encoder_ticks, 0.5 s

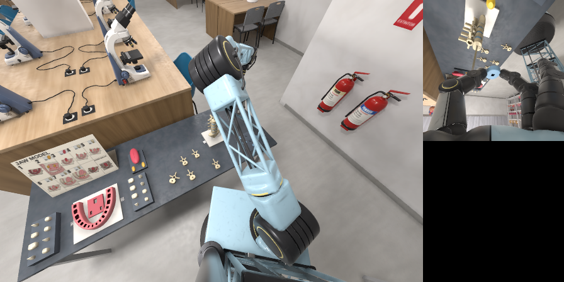R joints -44 53 -55 84 51 95 104, 691 223 385, -41 24 -88, -54 -84 3, 25, tips 0 -26 175, 30 98 175, 0 22 177, -30 99 175. Torso joints 580. Camera 9 215 998, 54 9 -84, 16 -99 0
1545,2650,1422,3003,2626,3126,3233,25,0,-26,175,30,98,175,0,22,177,-30,99,175,580

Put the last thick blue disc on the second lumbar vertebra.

1515,2645,1432,2960,2664,3156,3325,10,0,-14,171,30,99,175,0,4,171,-30,99,175,579
